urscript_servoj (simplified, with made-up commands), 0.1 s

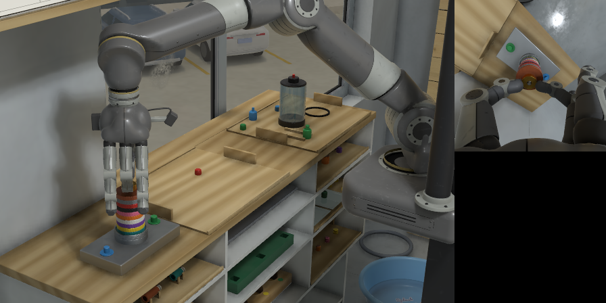R joints -35 43 35 64 -52 95 -92, 452 539 153, 0 0 -100, -64 76 0, 21, tips 0 -25 158, 30 104 173, 0 20 160, -30 98 175. Torso joints 664. Base. Camera -487 1555 812, 52 -76 -39, -82 -57 1
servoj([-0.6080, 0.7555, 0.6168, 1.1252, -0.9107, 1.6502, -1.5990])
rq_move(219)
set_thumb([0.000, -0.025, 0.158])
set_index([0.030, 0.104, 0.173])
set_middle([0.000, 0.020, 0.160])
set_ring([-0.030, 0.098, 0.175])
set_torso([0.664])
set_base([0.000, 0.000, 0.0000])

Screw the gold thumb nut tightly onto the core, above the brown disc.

servoj([-0.6363, 0.7469, 0.5612, 1.1191, -0.8684, 1.6417, -1.2791])
rq_move(244)
set_thumb([0.000, -0.018, 0.155])
set_index([0.030, 0.108, 0.170])
set_middle([0.000, 0.009, 0.155])
set_ring([-0.030, 0.096, 0.176])
set_base([0.000, 0.000, -0.0001])
